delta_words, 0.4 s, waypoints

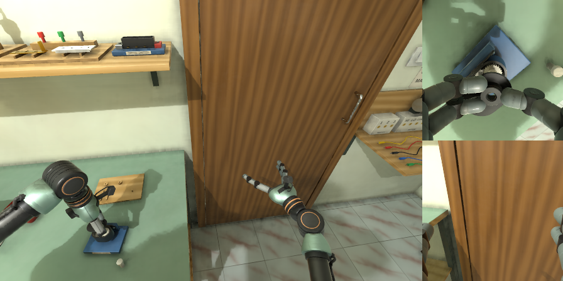R 199 545 489, -36 7 93, 93 -4 36, 126, tips 0 -75 146, 12 74 147, -12 74 147. L -352 590 304, -3 100 3, 67 4 -74, 12, tips 0 16 129, 12 -13 131, -12 -14 131. Base. Camera 699, 0 63 78, 100 0 0

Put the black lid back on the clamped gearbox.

R right 0 L left 1 down 10 away 2 cw 2 close 12t500499500i500502499m500503498 B500500500
